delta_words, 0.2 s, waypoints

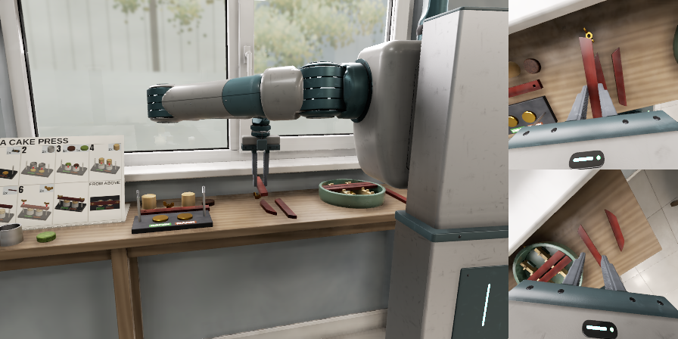R 575 265 1334, 0 100 0, 85 0 -53, 39. L 21 302 1176, 0 100 1, 99 0 12, 24. Base. Camera 401, 0 21 98, 100 0 0

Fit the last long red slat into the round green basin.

R right 1 down 1 away 1 tipaway 0 L right 72 up 7 away 20 tipaway 1 cw 16 tipleft 1 close 24 B500500500
